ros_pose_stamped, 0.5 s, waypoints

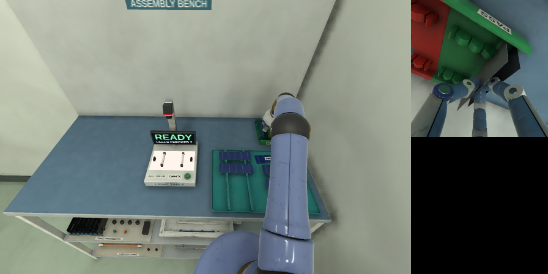R 749 -172 66, 39 1 -92, 4 100 3, 0, tips 0 -8 147, 5 4 147, -7 5 146. Base. Head 0 46. Camera 21 151 737, 70 0 -72, 0 -100 0
pose: {position: {x: 0.7491, y: -0.1722, z: 0.0660}, orientation: {x: 0.023, y: 0.979, z: 0.009, w: 0.200}}
gripper: {position: 0.0000}
thumb: {thumb_x: 0.0000, thumb_y: -0.0077, thumb_z: 0.1469}
index: {index_x: 0.0053, index_y: 0.0045, index_z: 0.1465}
middle: {middle_x: -0.0069, middle_y: 0.0045, middle_z: 0.1461}
base: {forward: 0.0000, left: 0.0000, turn_left: 0.000}
head: {pan: 0.000, tilt: 0.798}

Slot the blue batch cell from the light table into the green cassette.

pose: {position: {x: 0.7532, y: -0.1711, z: 0.0545}, orientation: {x: 0.024, y: 0.985, z: 0.008, w: 0.171}}
thumb: {thumb_x: 0.0000, thumb_y: -0.0016, thumb_z: 0.1438}
index: {index_x: -0.0006, index_y: -0.0010, index_z: 0.1426}
middle: {middle_x: -0.0017, middle_y: 0.0004, middle_z: 0.1427}
base: {forward: 0.0000, left: 0.0002, turn_left: 0.000}
